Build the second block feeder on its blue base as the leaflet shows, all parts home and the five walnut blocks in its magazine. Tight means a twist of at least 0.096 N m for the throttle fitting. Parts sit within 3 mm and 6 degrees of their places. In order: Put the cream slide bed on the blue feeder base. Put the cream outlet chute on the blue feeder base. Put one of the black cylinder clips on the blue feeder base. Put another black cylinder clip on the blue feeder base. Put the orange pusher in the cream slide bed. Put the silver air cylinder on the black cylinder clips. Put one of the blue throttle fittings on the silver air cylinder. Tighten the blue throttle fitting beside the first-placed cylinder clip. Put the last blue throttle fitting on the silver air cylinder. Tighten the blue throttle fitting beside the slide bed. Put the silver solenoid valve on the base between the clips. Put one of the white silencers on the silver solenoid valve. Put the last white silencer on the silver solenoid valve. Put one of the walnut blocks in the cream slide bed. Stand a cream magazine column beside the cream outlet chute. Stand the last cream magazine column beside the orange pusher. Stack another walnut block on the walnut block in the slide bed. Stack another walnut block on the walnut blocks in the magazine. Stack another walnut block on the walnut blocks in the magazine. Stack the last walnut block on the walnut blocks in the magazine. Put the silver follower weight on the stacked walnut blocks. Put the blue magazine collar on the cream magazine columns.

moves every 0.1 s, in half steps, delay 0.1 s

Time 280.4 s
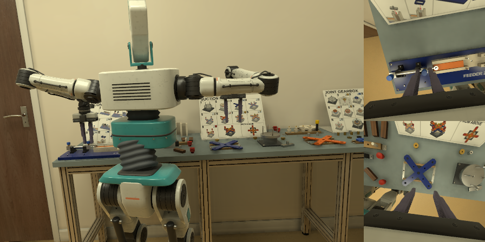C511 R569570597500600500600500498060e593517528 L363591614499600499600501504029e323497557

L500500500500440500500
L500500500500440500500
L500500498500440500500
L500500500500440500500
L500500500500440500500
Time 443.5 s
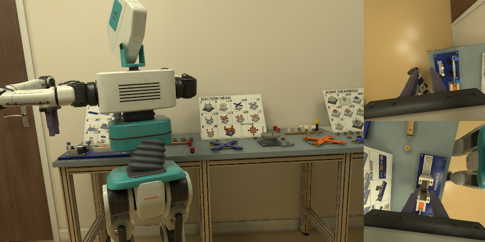C511 R409572613500600500499500400038e482505633 L335569577501600500503500600038e317515505

hold
R518496514500494498500
R537492527500486498500
R551492535500476500500
R557496537500470500500
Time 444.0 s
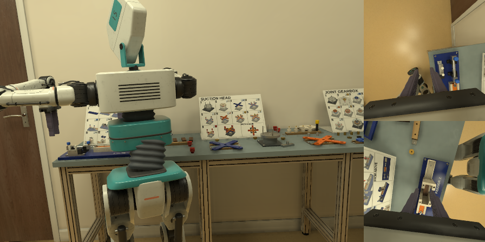C511 R416571618500600500510500400038e489505636 L335569577501600500503500600038e317515505

R553504533500470500500
R547510527500470500500
R547512525500468500500
R546512523500468498500
R544512523500468498500
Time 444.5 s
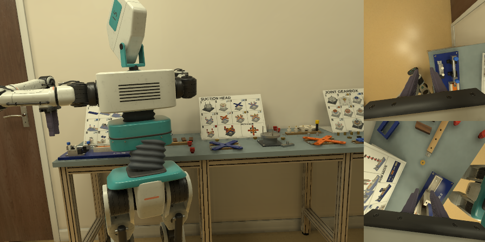C511 R429573626500600501539501408038e504508638 L335569577501600500503500600038e317515505

R545510525500468500500
R547510525500470500500
R545512525500470498500
R545512525500468498500
R545512525500468500500
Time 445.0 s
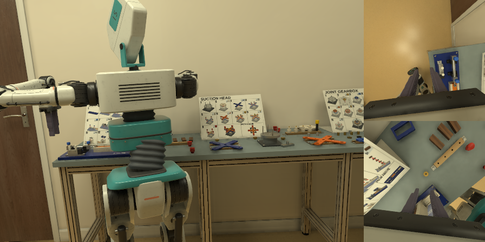C511 R442577633500600500565500424038e517511638 L335569577501600500503500600038e317515505

R544510523500470500500
R544510523500470498500
R544512523500468498500
R544512523500468500500
R544512523500468500500
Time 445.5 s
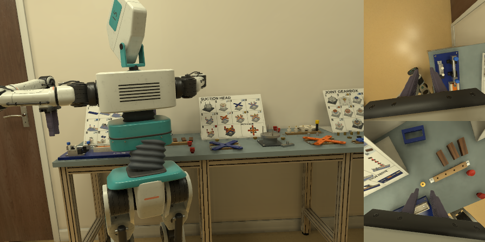C511 R455580639500600500585500447038e530513635 L335569577501600500503500600038e317515505

R545512525502468500500
R545512525500470500500
R545512525500470498500e538500485
R545512525500468498500
R547512525500468500500
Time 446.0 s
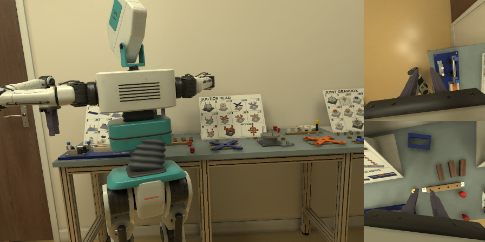C511 R467583646500600500597500475038e541515631 L335569577501600500503500600038e317515505

R546512523500470500500
R547514525502470500500
R547524525500470500500
R547536525500474498500
R545556527500480498500
